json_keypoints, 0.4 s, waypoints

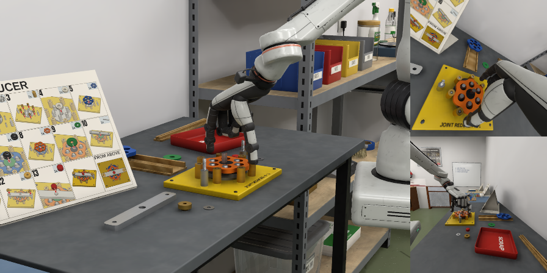R 479 126 74, 0 0 -100, 83 -55 0, 86, tips 21 -7 177, 22 139 178, 9 62 105, -14 57 94, -31 55 84. Base. Camera 159 1693 501, 23 -94 -24, -97 -24 0
{"arm": {"points": [479.7, 125.8, 194.3, 435.3, 155.1, 74.4, 523.3, 96.5, 74.1], "thumb": [21.3, -6.6, 176.9], "index": [21.5, 138.8, 177.8], "middle": [9.0, 62.0, 105.5], "ring": [-13.8, 57.4, 93.7], "little": [-30.6, 55.2, 84.4]}, "base": [0.0, 0.0, 0.000]}

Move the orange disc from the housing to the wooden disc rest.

{"arm": {"points": [478.6, 125.6, 171.0, 434.7, 154.9, 51.1, 522.4, 96.5, 51.0], "thumb": [20.8, -6.4, 176.8], "index": [21.6, 139.0, 177.7], "middle": [9.0, 62.0, 105.2], "ring": [-13.8, 57.6, 93.8], "little": [-30.0, 55.4, 83.9]}, "base": [-0.1, 0.1, 0.000]}
